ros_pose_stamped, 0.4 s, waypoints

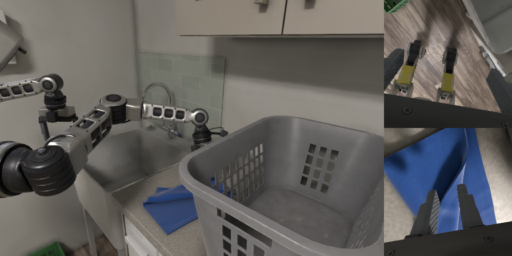R 321 -601 985, -23 -18 -96, -82 -49 29, 25. L 401 -42 1080, 0 0 -100, 0 -100 0, 110. Camera -403 -555 1436, 93 2 -36, 2 -100 1
right_pose: {position: {x: 0.3212, y: -0.6008, z: 0.9854}, orientation: {x: 0.860, y: -0.487, z: -0.058, w: 0.138}}
right_gripper: {position: 0.0254}
left_pose: {position: {x: 0.4015, y: -0.0415, z: 1.0799}, orientation: {x: -1.000, y: 0.000, z: 0.000, w: 0.000}}
left_gripper: {position: 0.1100}

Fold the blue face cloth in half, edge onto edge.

right_pose: {position: {x: 0.3222, y: -0.5114, z: 0.9798}, orientation: {x: 0.783, y: -0.618, z: -0.027, w: 0.065}}
right_gripper: {position: 0.0294}
left_pose: {position: {x: 0.4015, y: -0.0412, z: 1.0799}, orientation: {x: -1.000, y: 0.000, z: 0.000, w: 0.000}}
